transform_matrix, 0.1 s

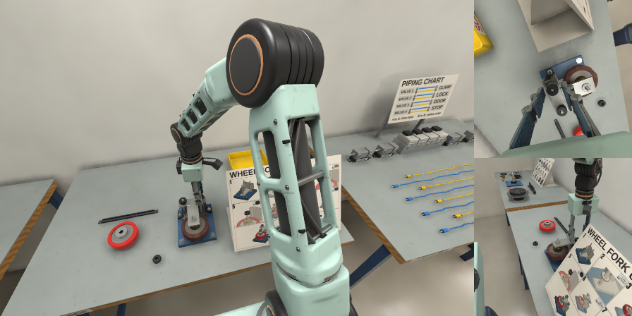R 476 149 136, 0 0 -100, -99 11 0, 42. Base. Camera 2 116 715, 73 -17 -66, -23 -97 0
matrix: -0.115 -0.993 0.002 0.476 -0.993 0.115 0.005 0.149 -0.005 -0.002 -1.000 0.136; gripper: 0.042
base: 0.000 0.000 0.000

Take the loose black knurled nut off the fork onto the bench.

matrix: -0.583 -0.812 0.004 0.476 -0.812 0.583 0.003 0.148 -0.005 -0.002 -1.000 0.136
